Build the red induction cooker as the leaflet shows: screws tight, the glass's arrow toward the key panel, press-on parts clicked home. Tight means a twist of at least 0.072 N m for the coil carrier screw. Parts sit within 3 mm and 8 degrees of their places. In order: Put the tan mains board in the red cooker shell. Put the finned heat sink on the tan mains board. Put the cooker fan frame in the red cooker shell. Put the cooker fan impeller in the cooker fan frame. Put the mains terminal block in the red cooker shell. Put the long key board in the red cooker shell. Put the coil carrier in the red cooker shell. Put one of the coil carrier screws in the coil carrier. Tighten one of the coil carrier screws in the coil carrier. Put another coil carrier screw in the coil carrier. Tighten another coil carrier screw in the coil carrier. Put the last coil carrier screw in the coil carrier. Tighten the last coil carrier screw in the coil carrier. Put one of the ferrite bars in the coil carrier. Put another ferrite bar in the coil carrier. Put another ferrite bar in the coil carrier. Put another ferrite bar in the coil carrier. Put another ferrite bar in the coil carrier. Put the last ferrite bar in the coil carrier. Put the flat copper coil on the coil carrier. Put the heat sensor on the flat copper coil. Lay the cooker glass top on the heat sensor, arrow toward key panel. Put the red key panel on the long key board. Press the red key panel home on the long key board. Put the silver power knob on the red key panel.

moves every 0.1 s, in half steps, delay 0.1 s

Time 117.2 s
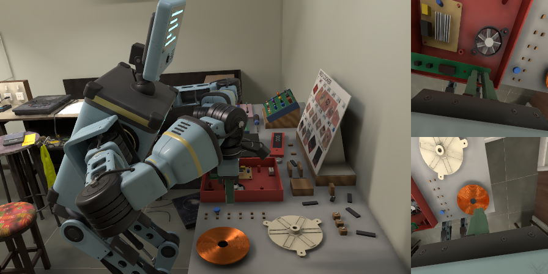C523 R505623432500600500492500400000e445592390 L493652511506600499491500400013e516597584

L490514490
hold
hold
hold
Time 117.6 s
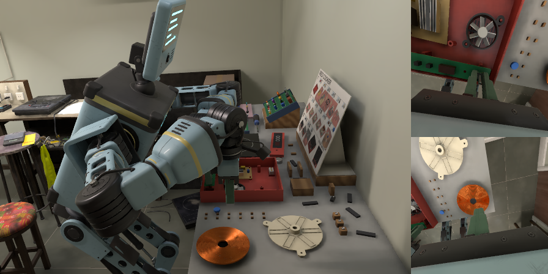C523 R505623432500600500492500400000e445592390 L491654509506600499491500400013e516598582

L500506498
L498512498
L498518498500502500500
L500520498
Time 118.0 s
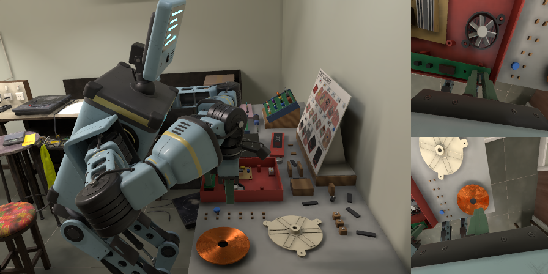C523 R505623432500600500492500400000e445592390 L491656509506600499490500400013e516599582

L500520500
L500516500
L500510500
hold
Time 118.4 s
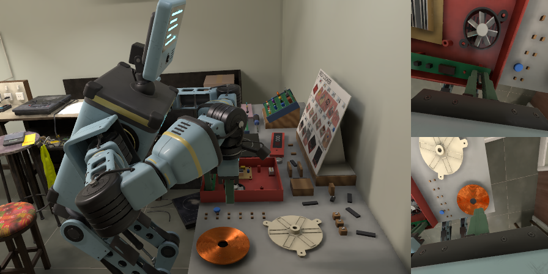C523 R505623432500600500492500400000e445592390 L491660509506600499490500400013e516601581

hold
L500500500500500500514
L500500500500500500508
hold
hold
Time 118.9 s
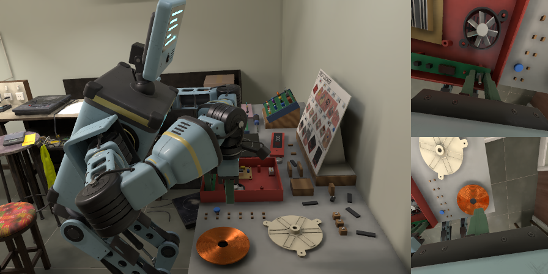C523 R505623432500600500492500400000e445592390 L491660509506600499490500400021e516601581

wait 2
L500484500
L500462500
L500438502
L504426509
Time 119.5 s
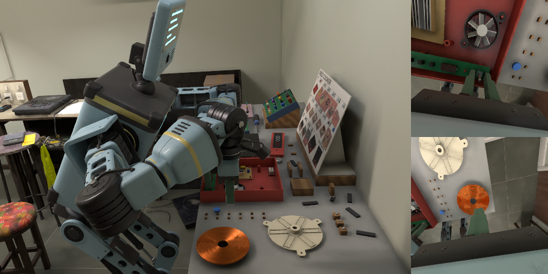C523 R505623432500600500492500400000e445592390 L490654509506600499490500400021e516598582

L512434540
L520454573500500502500e505472577
L524470595
L526478601500500502500
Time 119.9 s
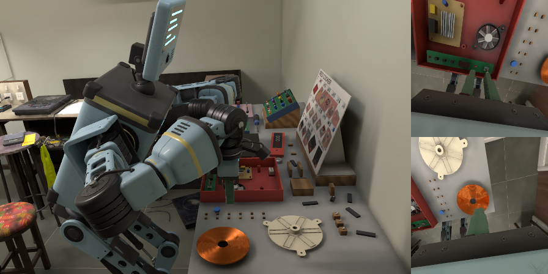C523 R505623432500600500492500400000e445592390 L493642519506600499490499400021e516592596

L526482603
L526482603
L528482605502500502500
L528482605
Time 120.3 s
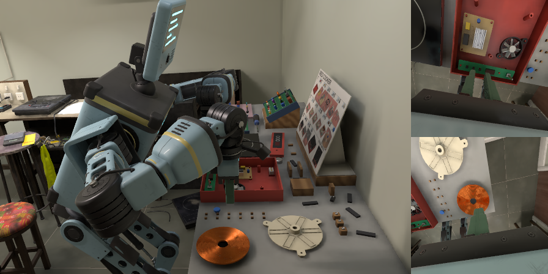C523 R505623432500600500492500400000e445592390 L499637542505600499490499400021e512592621

L526482603501500504500
L526482601e447500606
L526482603
L526480603502500502500
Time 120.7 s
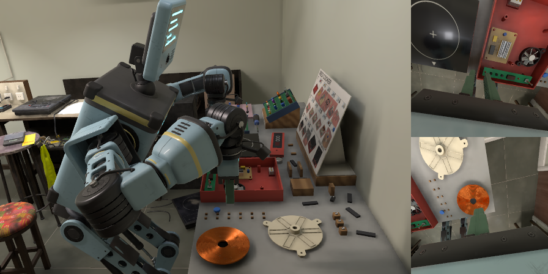C523 R505623432500600500492500400000e445592390 L505634564503600498490499401021e501593644

L528480603
L528482603
L526482603502498502500
L526482603
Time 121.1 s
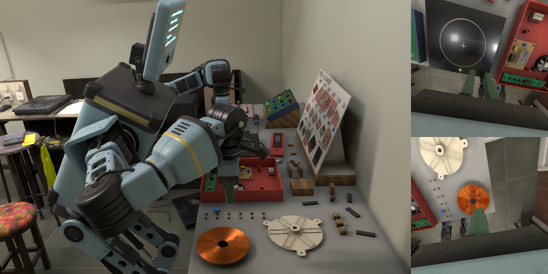C523 R505623432500600500492500400000e445592390 L511629586502600499490499401021e486595660

L528482603500500502500e434502549
L528482603e436500539
L525482597502500502500e445502533
L521484588e457502522
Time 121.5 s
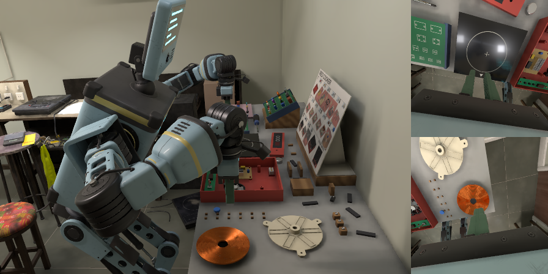C523 R505623432500600500492500400000e445592390 L517625608501600499490499400021e473596669

L517486568
L513492544
L506498521
hold
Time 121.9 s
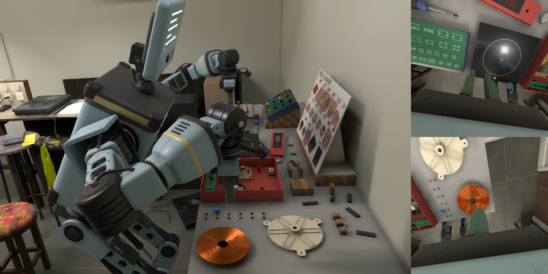C523 R505623432500600500492500400000e445592390 L520623621500600499490499400021e468596672

L500500500
hold
B501500500
B509500500
B522501499
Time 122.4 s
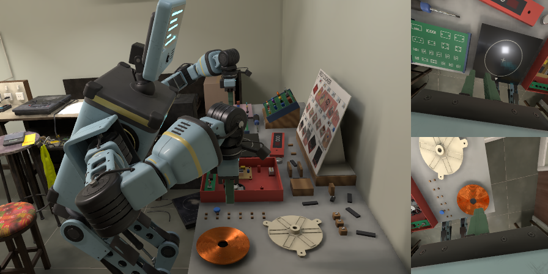C523 R505622432500600500492500400000e446592390 L520623621500600500490500400021e469596671

B531501499
B528501499
B515500499
L490496500500500500500
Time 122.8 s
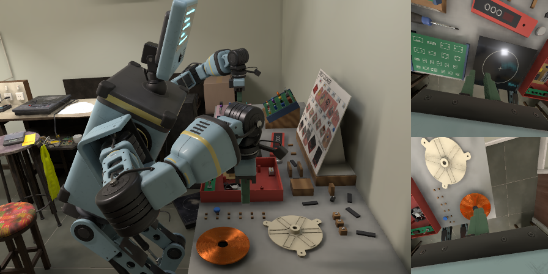C523 R518623431499600500492500400000e456592389 L533624620500600500490500401021e480596671

L488494500
hold
hold
hold
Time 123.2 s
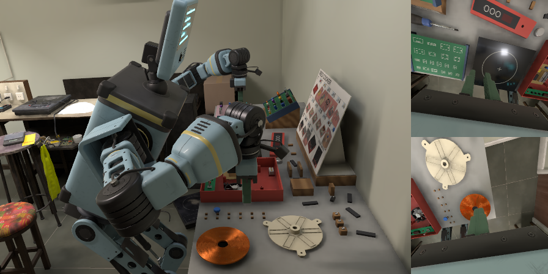C523 R516623431500600500492500400000e455592389 L531623620500600500490500401021e480596670

hold
hold
hold
hold
